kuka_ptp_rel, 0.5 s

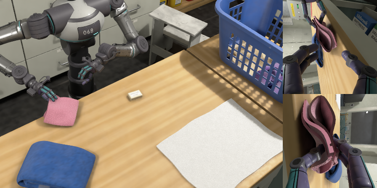R joints 109 120 45 136 -11 4 -105, 293 -284 54, 92 32 -22, 21 7 97, 5, tips 0 -11 95, 8 6 99, -8 6 99. L joints 37 15 116 122 -146 -46 11, 263 -133 56, 27 -92 -30, -9 29 -95, 32, tips 0 22 96, 8 -21 97, -8 -21 97. Torso joints 300. Camera 1234 -649 1076, -53 46 -71, 61 79 5

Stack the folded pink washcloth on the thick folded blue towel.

R: PTP_REL {A1 3.93, A2 -0.97, A3 5.90, A4 -4.48, A5 2.32, A6 -9.05, A7 3.12}
R: GRIP(0.0)
L: PTP_REL {A1 9.24, A2 9.20, A3 9.58, A4 9.42, A5 13.05, A6 -16.36, A7 6.09}
L: GRIP(32.8)
